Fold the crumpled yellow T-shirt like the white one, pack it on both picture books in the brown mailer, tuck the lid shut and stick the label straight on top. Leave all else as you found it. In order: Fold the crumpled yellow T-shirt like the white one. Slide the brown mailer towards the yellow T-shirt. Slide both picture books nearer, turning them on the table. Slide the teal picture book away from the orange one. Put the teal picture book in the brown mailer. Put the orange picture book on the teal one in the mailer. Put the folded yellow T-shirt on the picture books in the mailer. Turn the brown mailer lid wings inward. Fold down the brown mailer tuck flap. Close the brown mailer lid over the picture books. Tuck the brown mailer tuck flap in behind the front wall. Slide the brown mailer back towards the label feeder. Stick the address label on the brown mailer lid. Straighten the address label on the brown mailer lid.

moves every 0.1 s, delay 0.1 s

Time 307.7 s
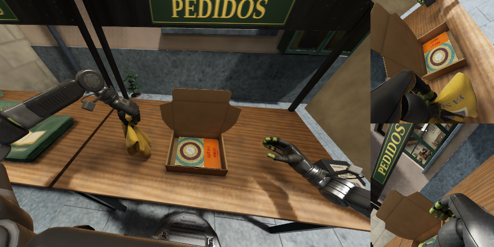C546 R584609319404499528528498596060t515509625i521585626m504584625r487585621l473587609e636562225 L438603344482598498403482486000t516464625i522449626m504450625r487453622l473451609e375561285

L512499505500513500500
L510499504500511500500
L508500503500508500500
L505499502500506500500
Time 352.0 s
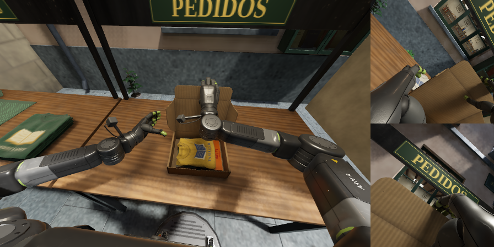C546 R520581374507550586503413550083t515498624i521596626m504596625r488597622l473597606e591582295 L476596343595509529530481406096t515536606i521371607m504369608r488369605l469375583e371579268

R501505494508500499500
R501503492509500499500
R501503492509500499500i500499500
R501503493510500499500i500498500
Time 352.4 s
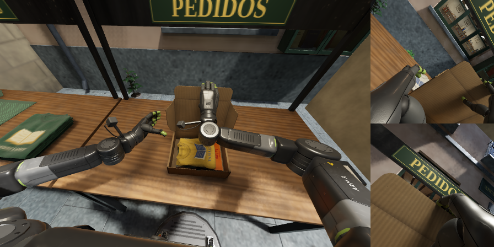C546 R519583373507541591502409541084t515498624i521598625m504596625r488597622l473598606e591585294 L476596343595509529530481406096t515536606i521371607m504369608r488369605l469375583e371579268

R501503493510500499500 L502499499
R500503492510500499500i500497500l499499501
R500504491510500500500e498505498
R500505491511500499500i500496500
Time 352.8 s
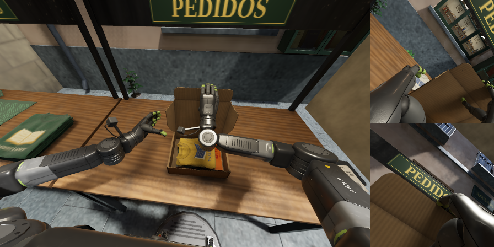C546 R519583371507530595501405530084t515498624i521598625m504596625r488597622l472598605e590588293 L476596343595509529530481406096t515536606i521371607m504369608r488369605l469375583e371580268

R500506490510500499500l500498501
R500507490 L501499500
R501507490i500496501
R501508490t501498500
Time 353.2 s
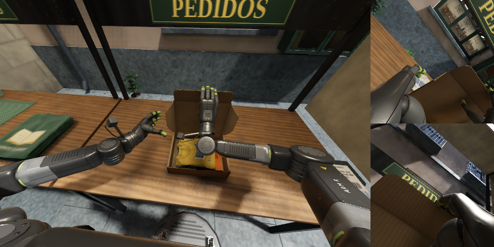C546 R519584367507518598500402518083t515498624i521598624m504596625r488597622l472598606e590590292 L476596343595508529530481406096t515536606i521371607m504369608r488369605l469375583e371580268

R501509490498500500500i500494502
R501511490497500501500l500496502
R501512490496500501500i500491502l500495502
R501513491t500501500i500488503l500494503
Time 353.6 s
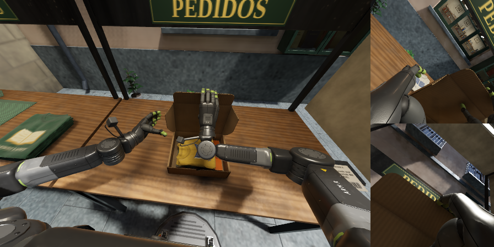C546 R519584363507519598500402519087t515497624i521602624m504596625r488597621l472600605e591592291 L476596343595508529530481406096t515536606i521371607m504369608r488369605l469375583e371580269

R501514493497500500500i500486503r500499500l500493503
R501515496497500500500i500485503l501491504
R502515498i500482503l500491504
Ri499481504r500498501l500492504
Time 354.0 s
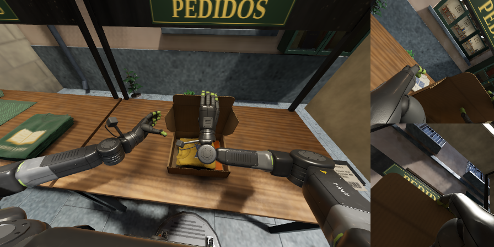C546 R518585360507520598500402520087t515497624i521604623m504596625r488598621l472602604e591593290 L476596343595508529530481406096t515536606i521371607m504369608r488369605l469375583e371580269

Ri499479504r500497501l500491504
Ri499478504l500490504
Ri500476504l501488505
R502514504i500475503r500497500l500489504
